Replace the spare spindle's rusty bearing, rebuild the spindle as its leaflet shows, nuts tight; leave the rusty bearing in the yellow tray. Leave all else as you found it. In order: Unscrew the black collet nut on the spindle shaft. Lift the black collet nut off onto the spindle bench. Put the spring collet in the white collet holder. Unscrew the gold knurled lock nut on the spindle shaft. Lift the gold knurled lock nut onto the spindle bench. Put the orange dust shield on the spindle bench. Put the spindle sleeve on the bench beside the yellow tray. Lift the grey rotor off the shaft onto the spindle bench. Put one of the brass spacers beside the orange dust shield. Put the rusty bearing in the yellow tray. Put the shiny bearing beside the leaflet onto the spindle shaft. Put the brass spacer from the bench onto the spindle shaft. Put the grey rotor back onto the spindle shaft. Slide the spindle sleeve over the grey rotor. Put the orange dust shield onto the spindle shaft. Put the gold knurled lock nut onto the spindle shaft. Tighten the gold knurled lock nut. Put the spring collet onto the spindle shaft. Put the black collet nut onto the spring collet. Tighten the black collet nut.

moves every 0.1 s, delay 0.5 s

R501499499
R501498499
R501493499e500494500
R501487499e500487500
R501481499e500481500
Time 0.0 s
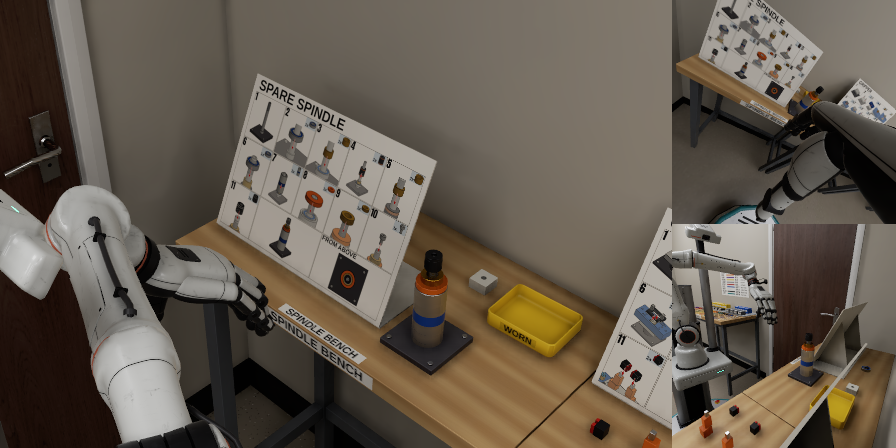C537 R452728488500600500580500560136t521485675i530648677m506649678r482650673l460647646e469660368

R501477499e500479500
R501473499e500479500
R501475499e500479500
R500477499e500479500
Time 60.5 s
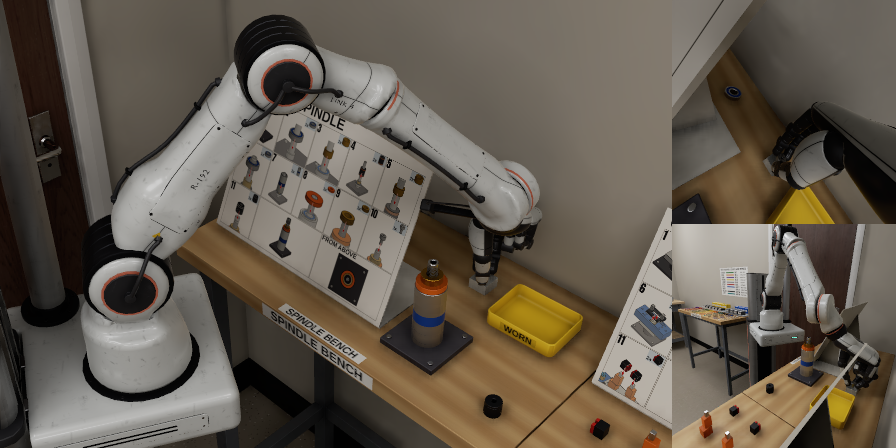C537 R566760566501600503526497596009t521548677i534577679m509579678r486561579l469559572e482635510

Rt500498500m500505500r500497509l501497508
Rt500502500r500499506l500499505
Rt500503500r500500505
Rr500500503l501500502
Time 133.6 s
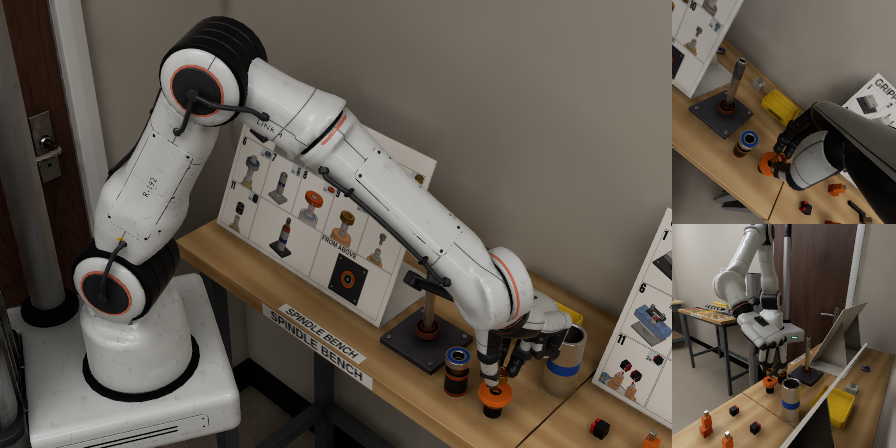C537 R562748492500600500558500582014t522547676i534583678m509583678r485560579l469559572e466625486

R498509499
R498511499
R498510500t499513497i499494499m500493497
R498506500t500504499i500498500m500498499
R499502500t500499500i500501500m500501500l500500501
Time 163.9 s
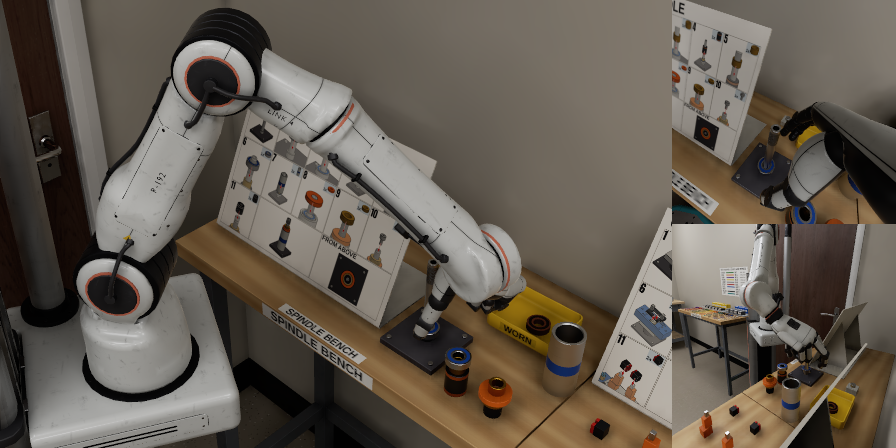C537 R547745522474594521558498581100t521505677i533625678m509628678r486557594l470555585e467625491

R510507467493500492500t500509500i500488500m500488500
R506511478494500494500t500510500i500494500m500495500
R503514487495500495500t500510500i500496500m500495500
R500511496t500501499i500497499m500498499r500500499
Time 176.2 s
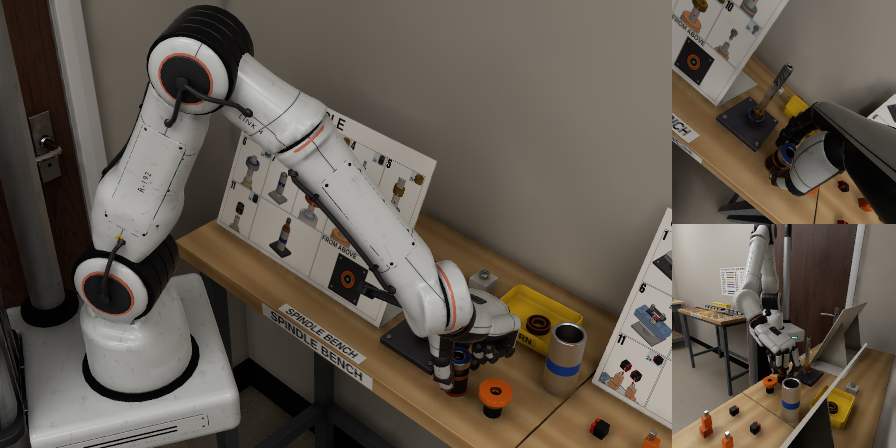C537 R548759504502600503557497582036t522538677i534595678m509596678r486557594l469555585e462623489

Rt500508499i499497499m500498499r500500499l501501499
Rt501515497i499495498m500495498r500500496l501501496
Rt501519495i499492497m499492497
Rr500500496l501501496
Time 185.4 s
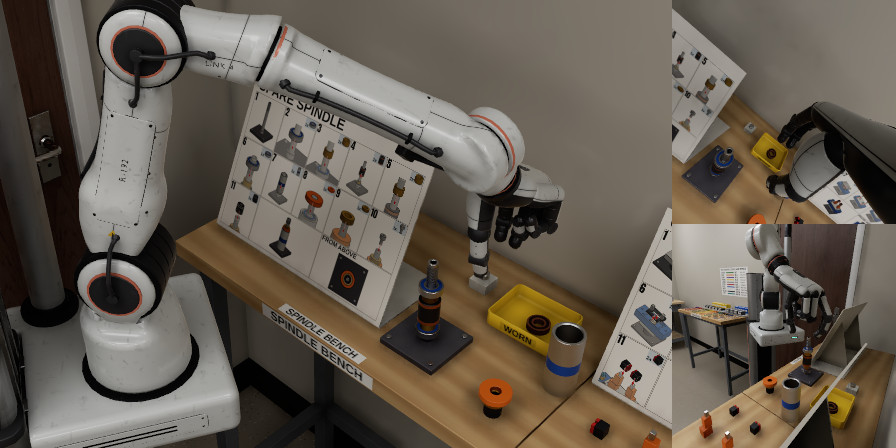C537 R565714518501600504557496582064t521524677i534609678m509610678r486557594l470556585e454620494

R512529493
R504520498
R500509500
hold
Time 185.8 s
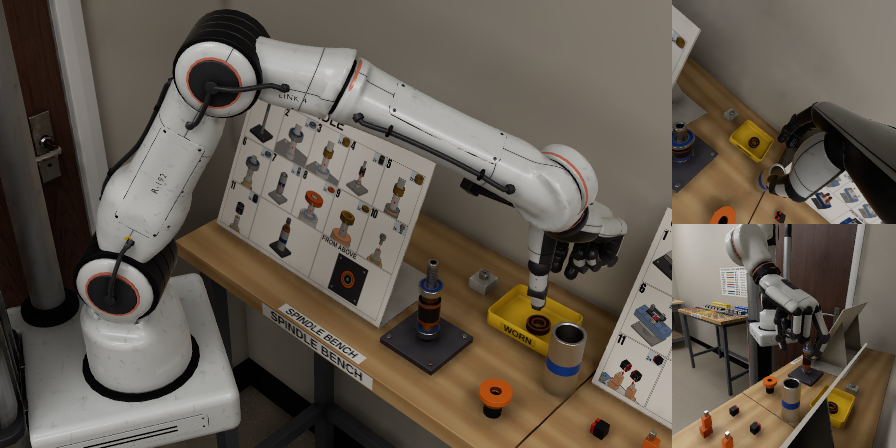C537 R584724509501600504557497582064t521524677i534609678m509610678r486557594l470556585e474628490

R498499500
hold
R499501501
R500507501
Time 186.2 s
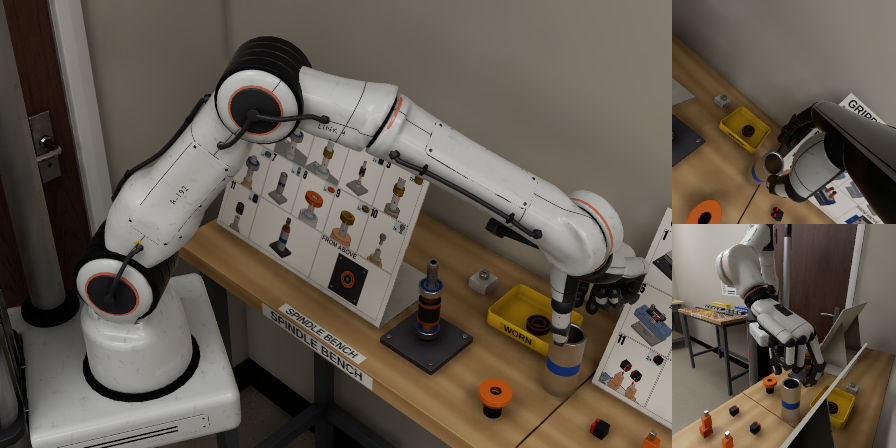C537 R589735507501600504558496582064t521524677i534609678m509610678r486557594l470556585e479632489

R499515500
R499518500
R499516500
R499509500
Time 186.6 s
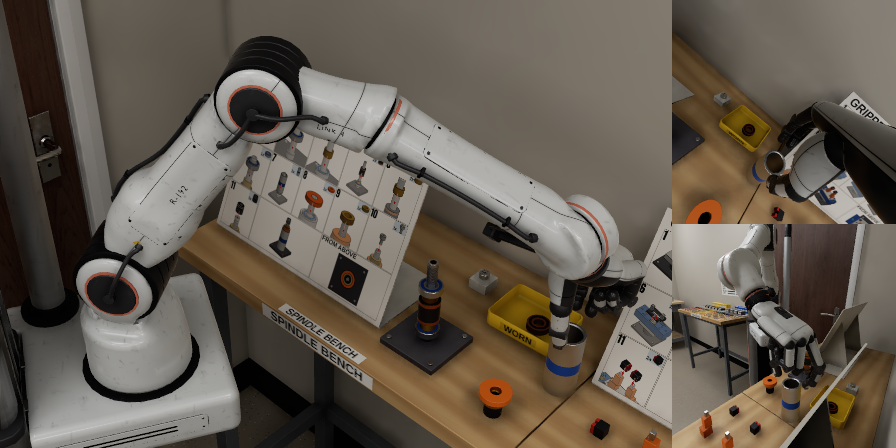C537 R589735507502600503558496582064t521524677i534609678m509610678r486557594l470556585e479632489

hold
hold
Rt500506500i500497500m500496500
Rt500508500i500494500m500494500
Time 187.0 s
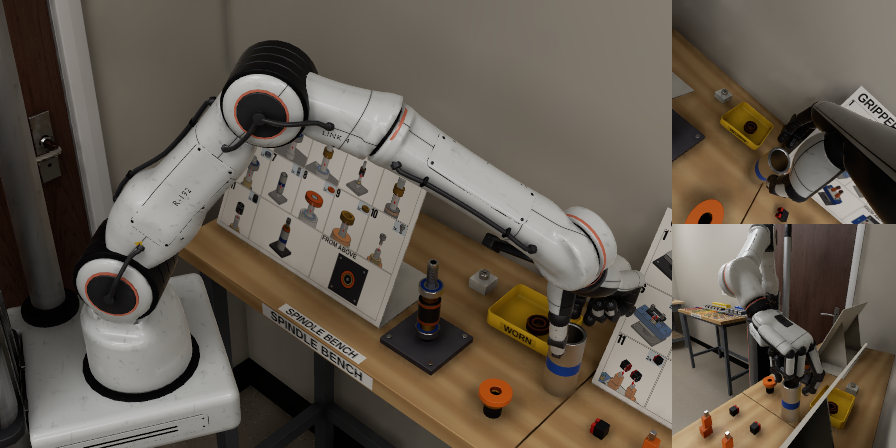C537 R589742507502600503558496582064t521524677i534609678m509610678r486557594l470556585e482634488

Rm500494500
Rt500501500i500494500m500494500
Ri500494500m500494500
Ri500494500m500494500
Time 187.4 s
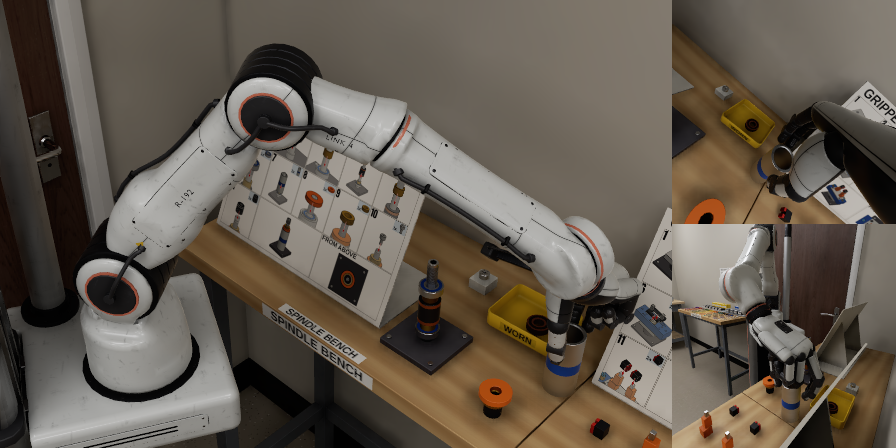C537 R589744507502600503558496582062t521525677i534609678m509609678r486557594l470556585e482634488

Ri500494500m500494500
Ri500494500m500494500
Ri500499500m500494500
Rt501509499i499497499m500498499r500500499l500500499
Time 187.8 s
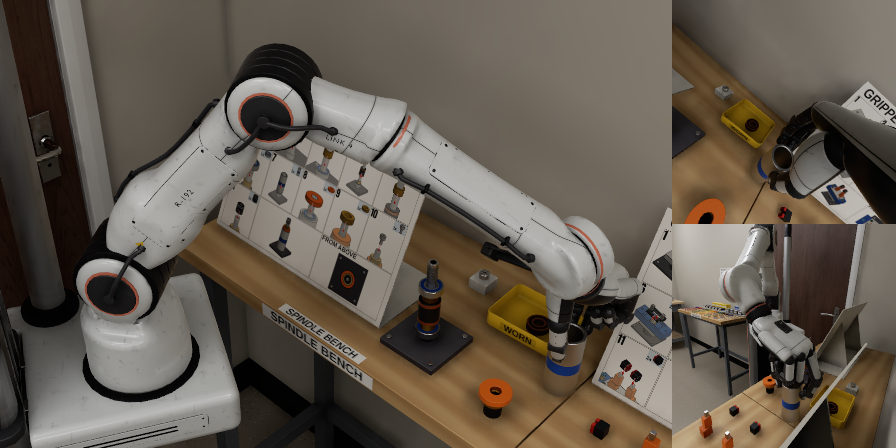C537 R589744507502600503558496582050t521529677i534601678m509600678r486557594l470556585e482634488

Rt501517497i499495498m500496497r500500496l500500496
Rt502522496i499492498m500493497l501500496
Rt501519496i499491498m500492497r500500496l501501496
Rt501519496i499490498m500491497r500500496l501501496
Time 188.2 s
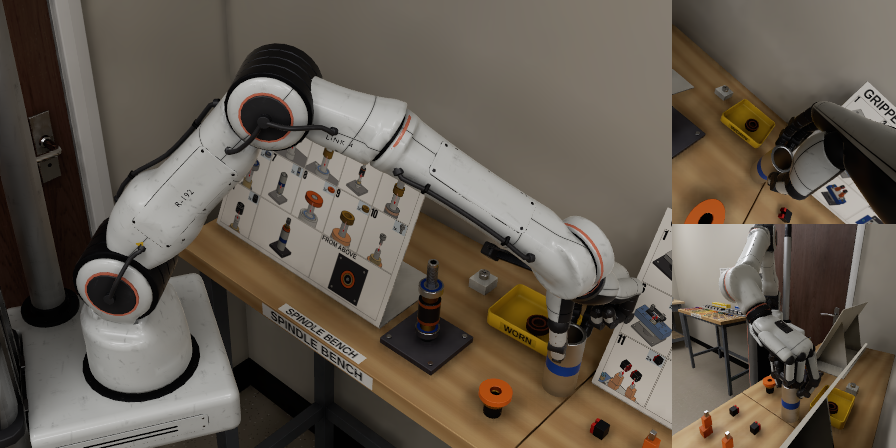C537 R589743507502600503558496582046t521528677i534596679m509594679r486557594l470556585e482634488

Rr500500496
Rr500501496l500501497
Rr500501496l500501497
hold
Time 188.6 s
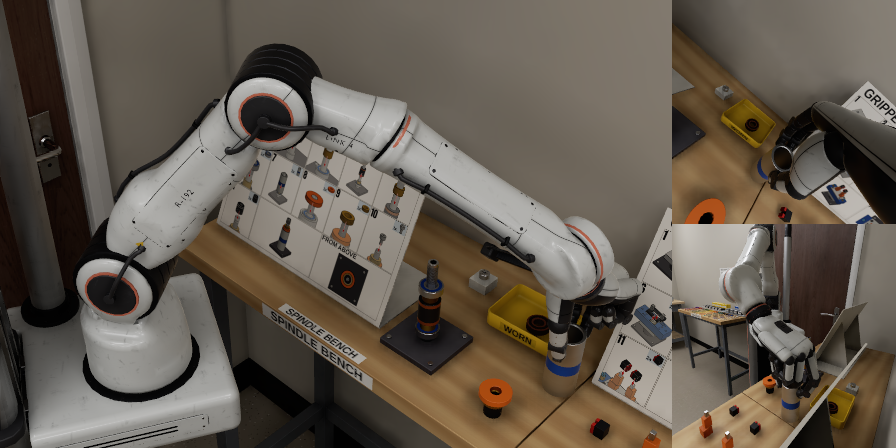C537 R589744507502600503558496582043t521531677i534596678m509595678r486557589l470556581e482634488

Rr499501496l500501497
hold
R498499500
Rr500502499l500501499
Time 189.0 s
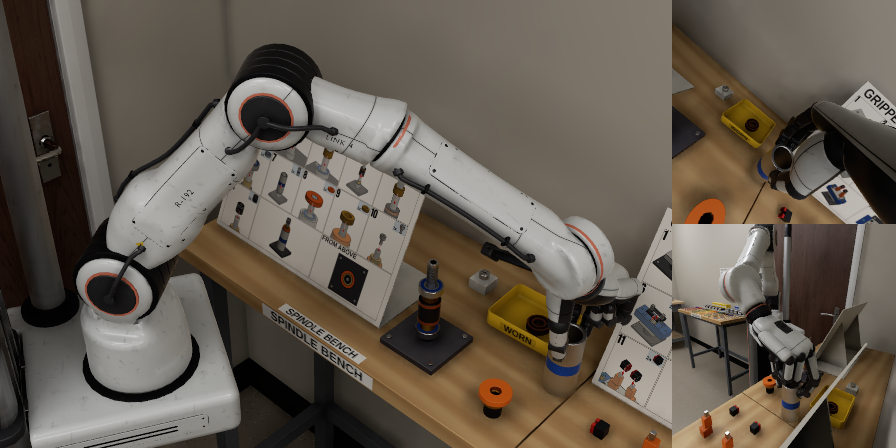C537 R589744507502600503558496582043t521531677i534596678m509595678r487558584l470558576e482634488

hold
hold
R499491500r499502499
R498482500
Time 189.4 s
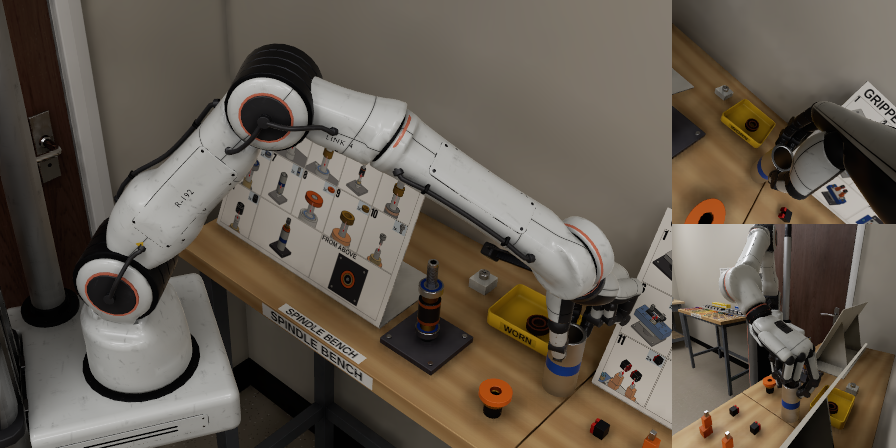C537 R589744507502600503558496582043t521531677i534596678m509595678r486558581l469559573e482634488

R497466501
R495454503
R491448505
R486449507
R480452510
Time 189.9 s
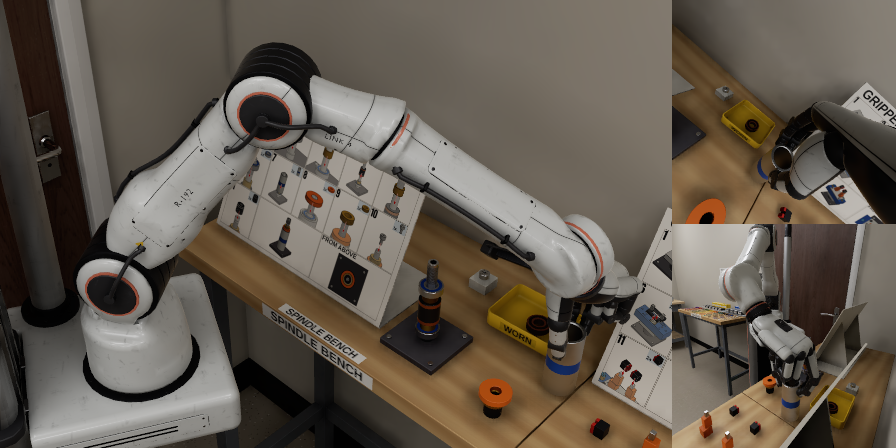C537 R589740507502600503558496582043t521531677i534596678m509595678r485561580l469560573e481633488

R474454513
R469457515
R466462517
R462467519t503519497
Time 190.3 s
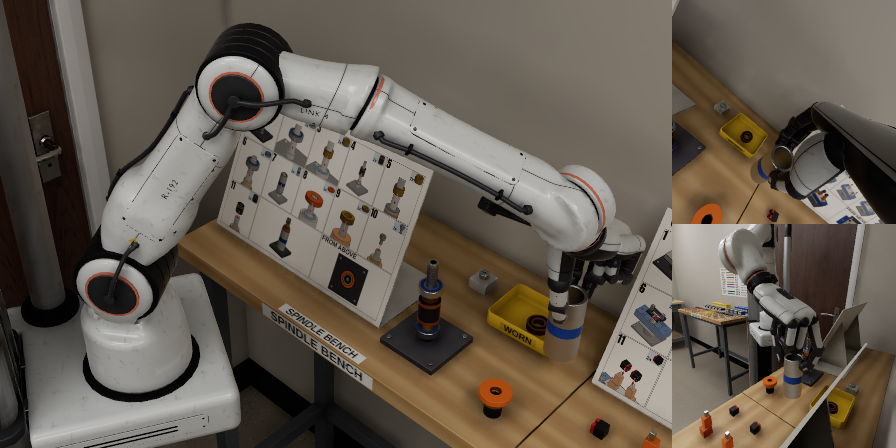C537 R585720509503600503558495582043t521531677i534596678m509595678r485561579l469560573e471627490

R459471521
R456477521
R455483522
R454490523
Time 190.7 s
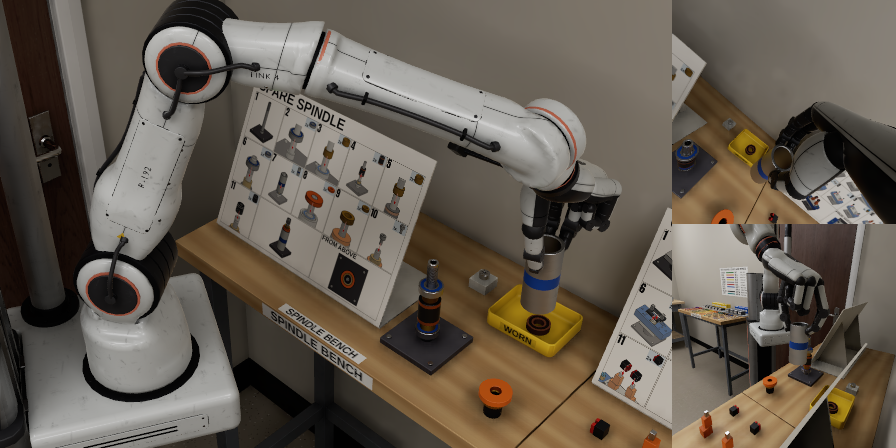C537 R573702515504600503558495582043t521531677i534596678m509595678r485561579l469560573e455620494

R457498521
R466509516
R477519510
R490530505500500502500t501519496m499491497
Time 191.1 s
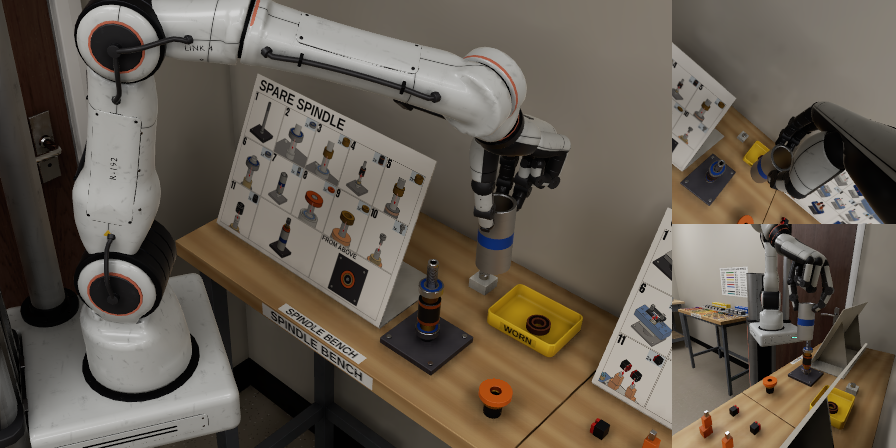C537 R554693523504600503558495581043t522531677i534596678m509595678r485561579l469560573e435616496

R497536501
R499532499
R499520499
R499509499
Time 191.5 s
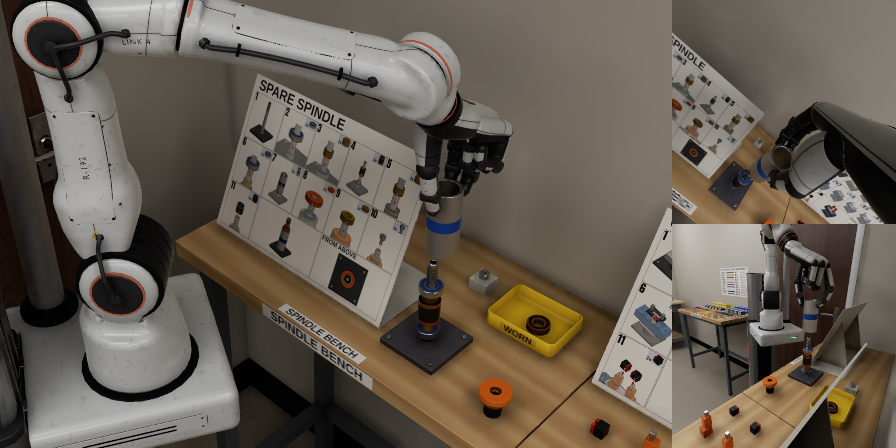C537 R539696530503600503558495582043t522531677i534596678m509595678r485561579l469560573e421616496

hold
hold
hold
hold
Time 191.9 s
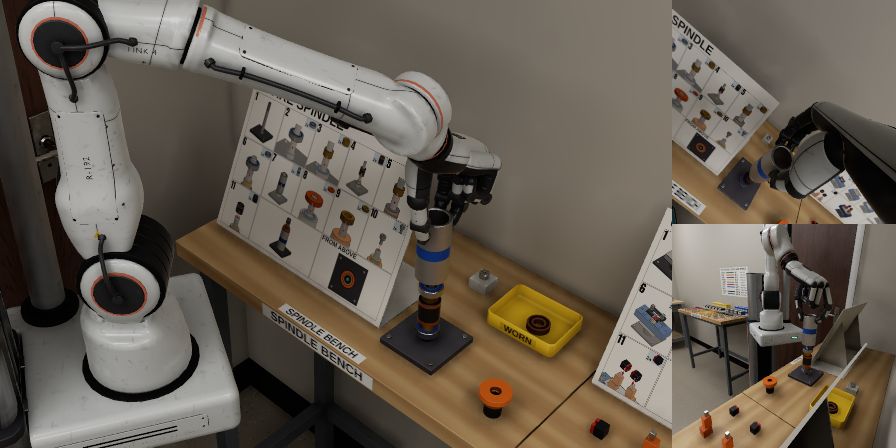C537 R538710531502600503558497581043t522531677i534596678m509594678r485561579l469560573e424616496

Rt500519496
R500499499
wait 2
R500499500
hold
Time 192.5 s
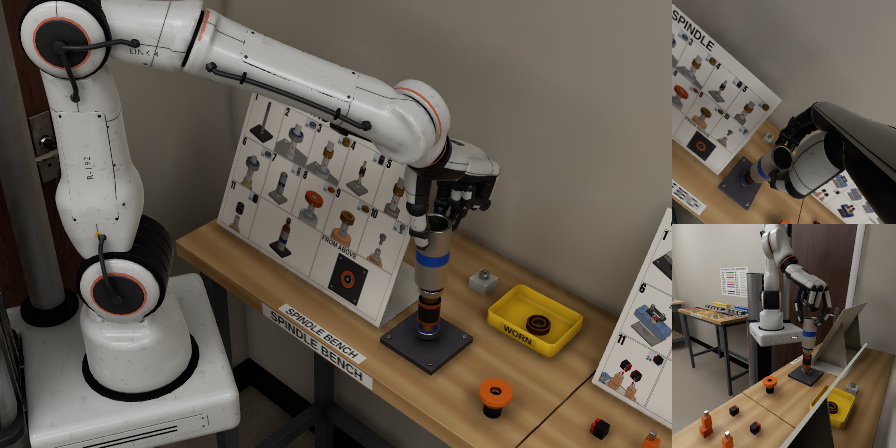C537 R538710531502600503558496581043t522531677i534596678m509595678r485561579l469560573e424616496

hold
R500501499
R500504498501500501500
R499505499
R499504499
R499503500
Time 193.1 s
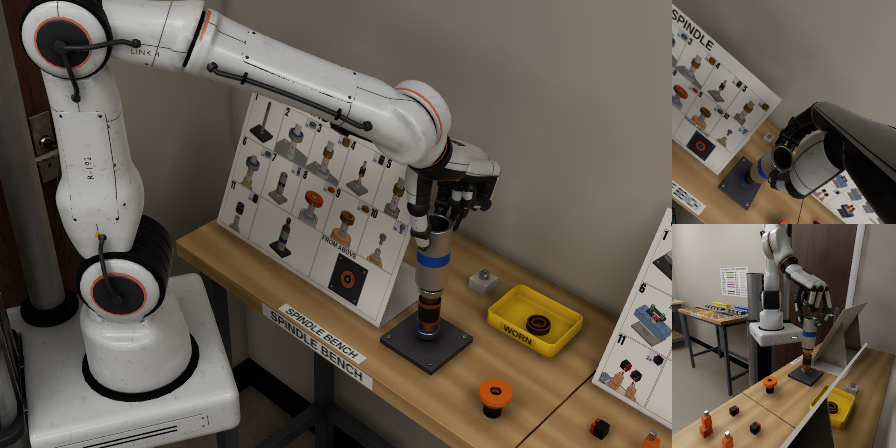C537 R539711531502600503558496581043t521531677i534596678m509595678r485561579l469560573e425616496

R500503500
R500502500
hold
R499499499
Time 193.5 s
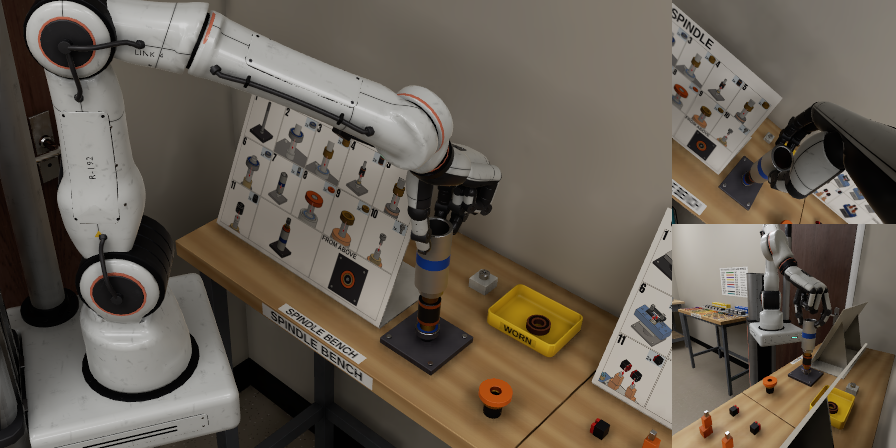C537 R539712530501600504558496581043t521531677i534596678m509595678r485561579l469560573e426616496

hold
hold
R500508499
R499520500
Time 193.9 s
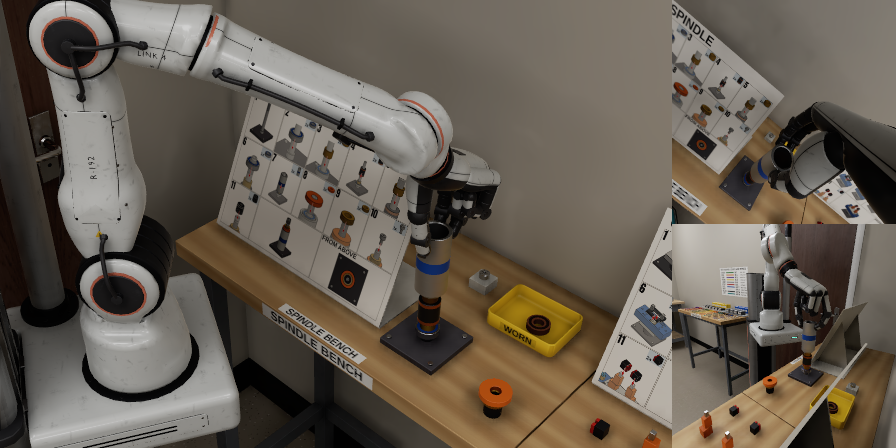C537 R539714530501600504558496581043t521531677i534596678m509595678r485561579l469560573e427616496

R499529500
R499532499
R499530499
R499525500
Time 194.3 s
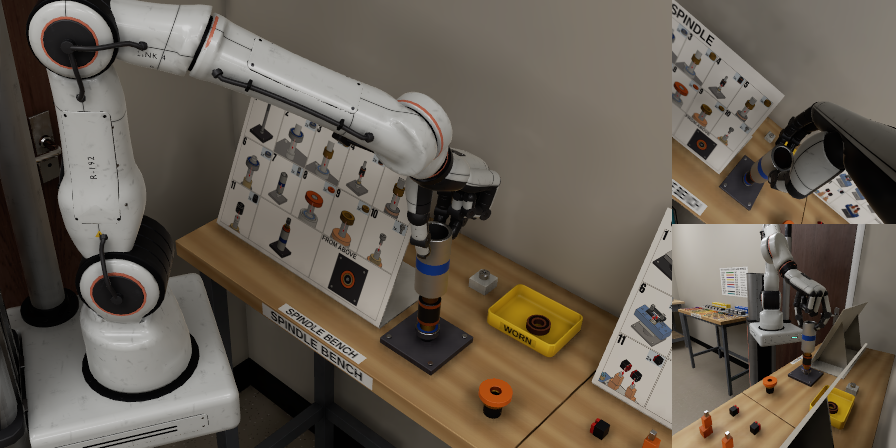C537 R539714530501600504558496581043t521531677i534596678m509595678r485561579l469560573e426616496

R499516500
hold
R499499499
hold
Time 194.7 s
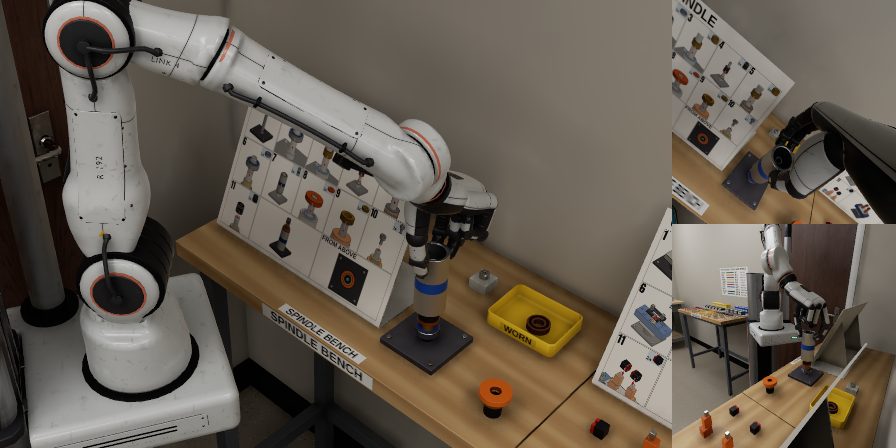C537 R539726530501600504558497581043t521531677i534596678m509595678r485561579l469560573e432616497

hold
R499500499
R499503500
R499505500
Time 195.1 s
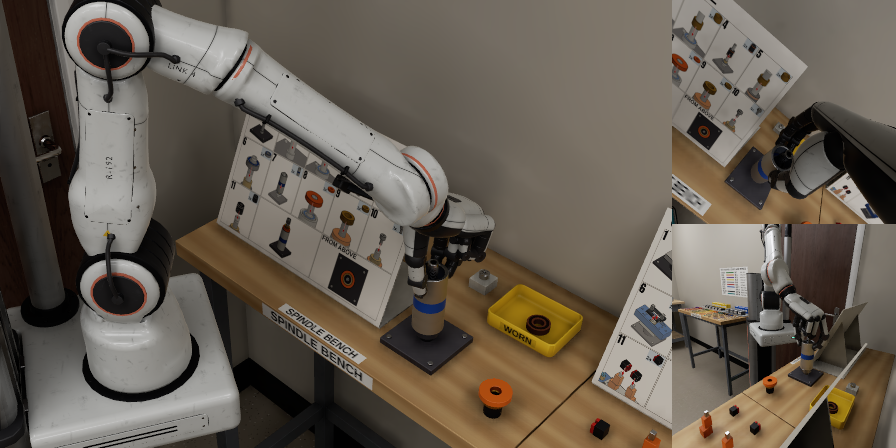C537 R539734530501600504558497581043t521531677i534596678m509595678r485561579l469560573e436616497

R499505499
R499504499
R499504500
R499505500
R499505499
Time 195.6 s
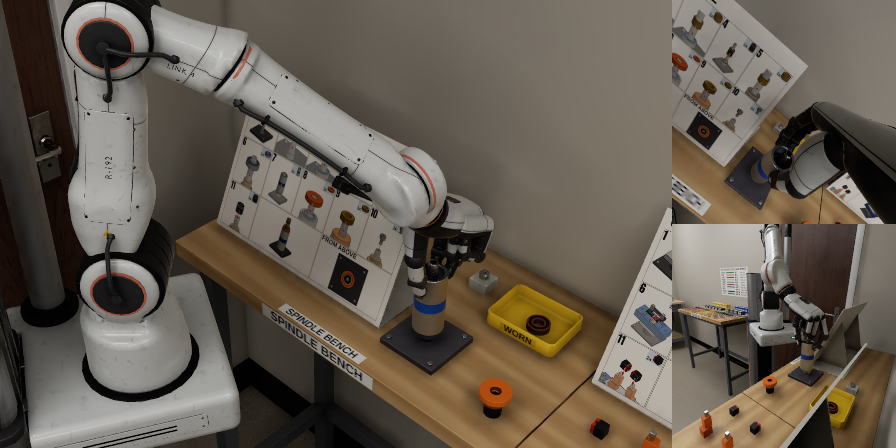C537 R539735530501600504558496581043t521531677i534596678m509595678r485561579l469560573e437616497

R499504499
R499504500
R499504500
R499503499
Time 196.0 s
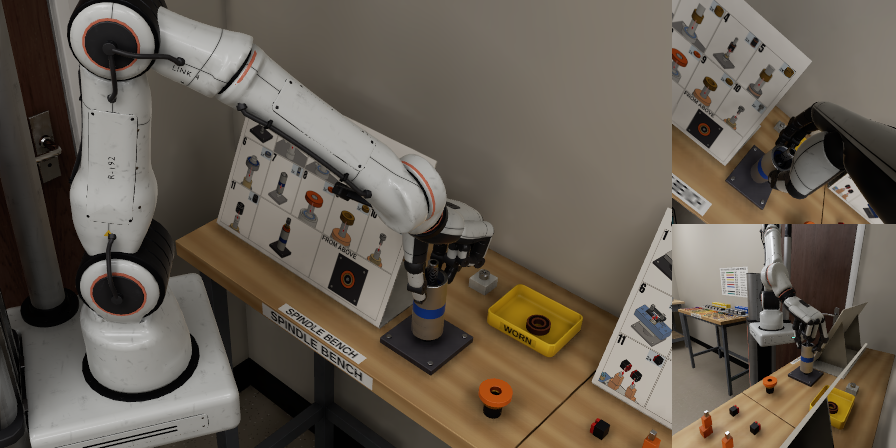C537 R539737530501600504558496581043t521531677i534596678m509595678r485561579l469560573e438616497

hold
hold
R499499500t501517497m500492498
Rt500508499i499496499m500496499
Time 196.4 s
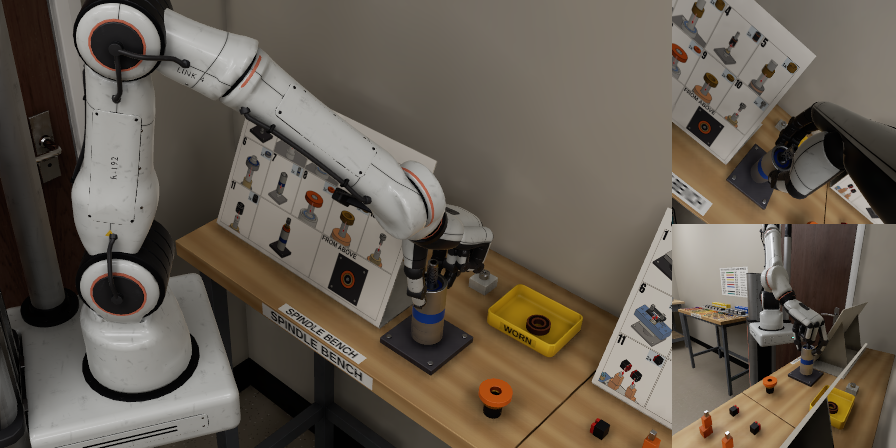C537 R539740530501600504558496581043t521531677i534596678m509595678r485561579l469560573e440617497

Rt500499500i500501500m500500499
Rm500501500
Rt500499500i500502500m500502500
Rt500498500i500502500m500502500
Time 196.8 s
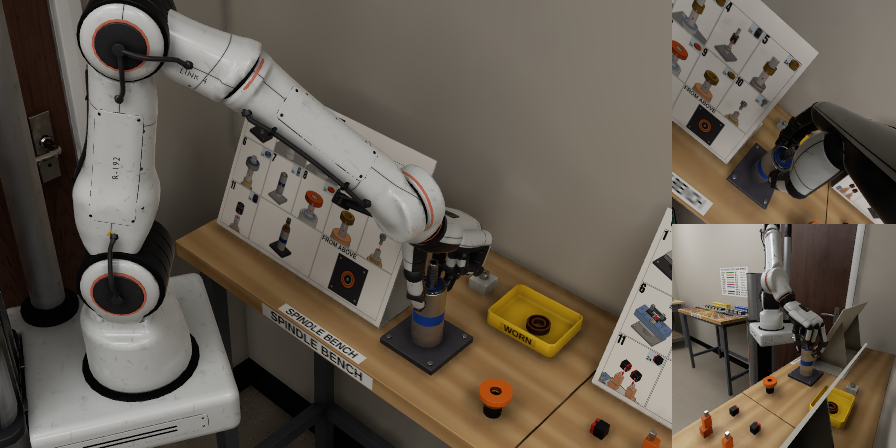C537 R539740530501600504558496581043t521531677i534596678m509595678r485561579l469560573e440617497

Rt500496500i500504500m500504500
Rt501493500i500510500m500511500r500498506l501497504
Rt501495500r500498505l500498504
Rt501498499m500507499r500497509l500499506
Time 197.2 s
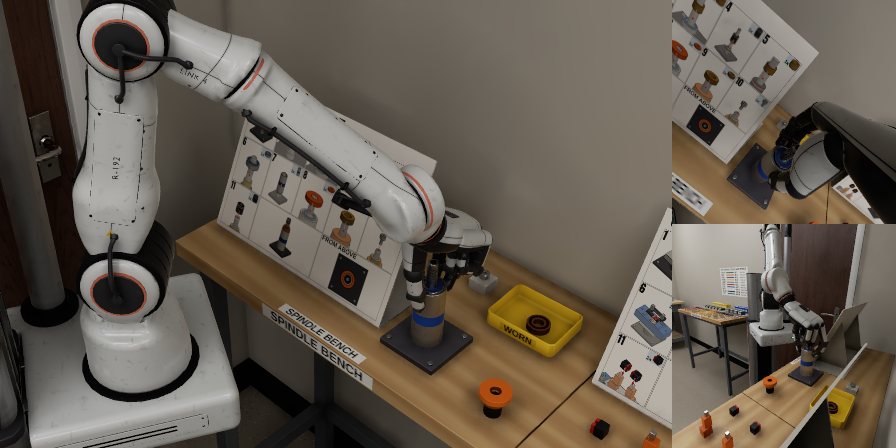C537 R539741530501600504558496581046t520529677i534597678m509596678r485561579l469560573e440617497

Rt500501499r500500506l501499503
Rr500500505l501500502
Rr500500503l501500502
Rr500500503l500500502
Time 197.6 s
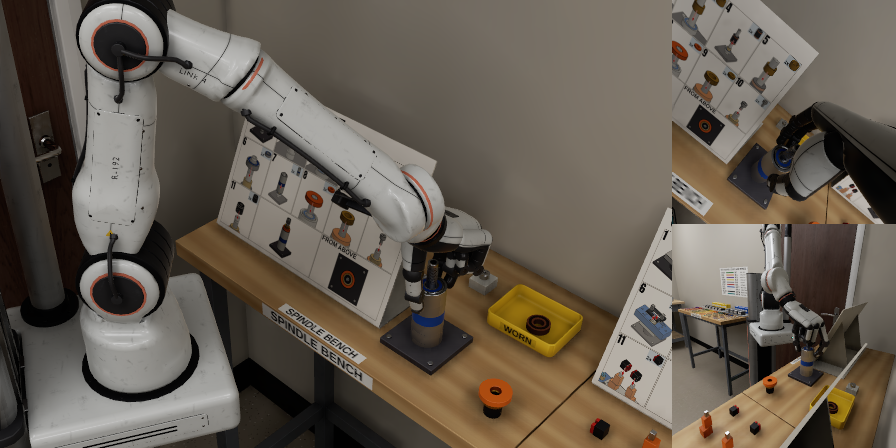C537 R539740530501600504558496581062t521523677i534607678m509607679r486559584l469557576e440617497

Rr500500502l500500502
Rr500499502l500500502
Rl501500502
hold
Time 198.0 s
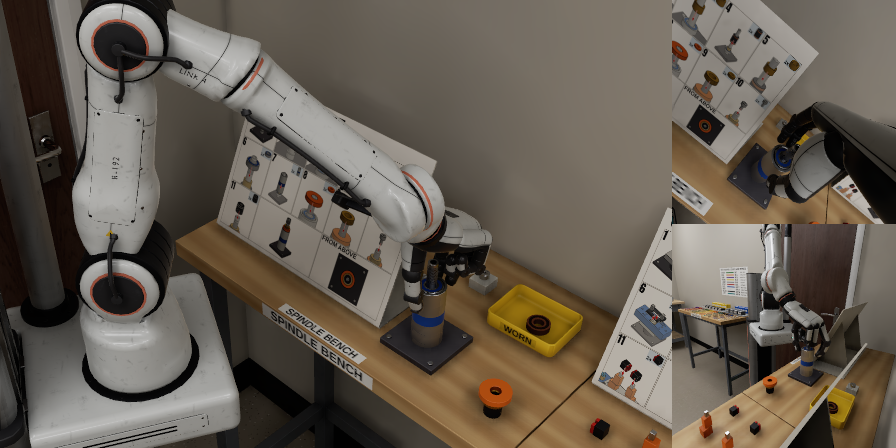C537 R539740530501600504558496581063t521524676i534609678m509609678r486558591l469557580e440617497

R501494498l501499501
R503486496
R510482492l500499501
R517483487
R523487476
R525490465l501500501
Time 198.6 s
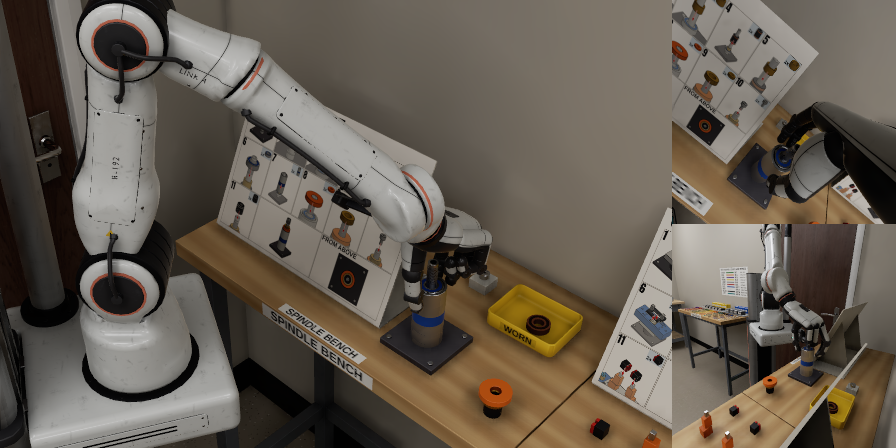C537 R539740530501600504558496581063t521524676i534609678m509609678r486557594l469557583e440617497

R525496456
R523503452500500499500
R519513452
R516521455
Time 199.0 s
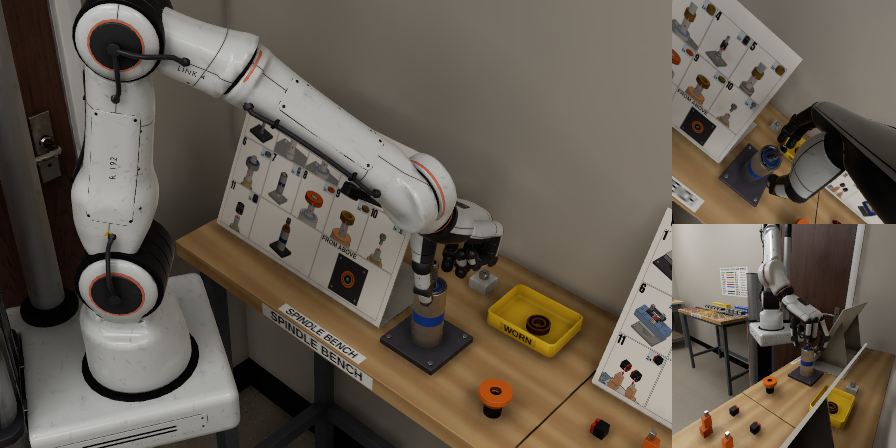C537 R544733526501600504558496581063t521524676i534609678m509609678r486557594l469556584e442617496

R513530463
R508536475498500499500
R504533485
R501524494
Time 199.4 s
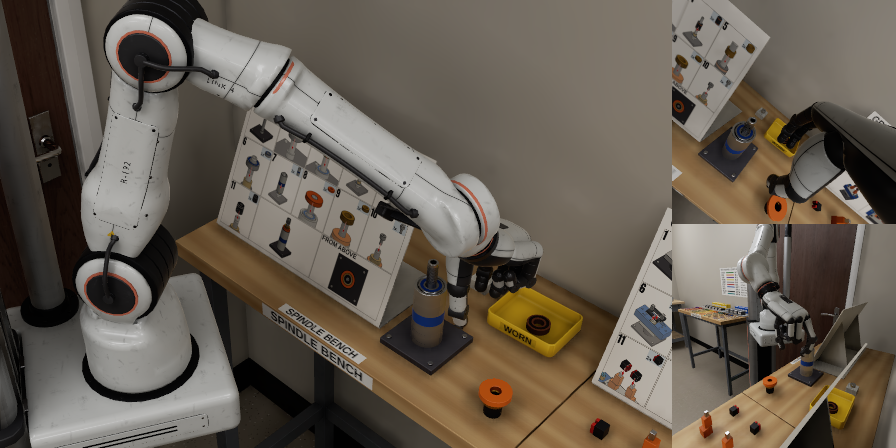C537 R556733507502600505558495582063t521524676i534609678m509609678r486557594l470556585e454620491

R499513499
hold
hold
hold
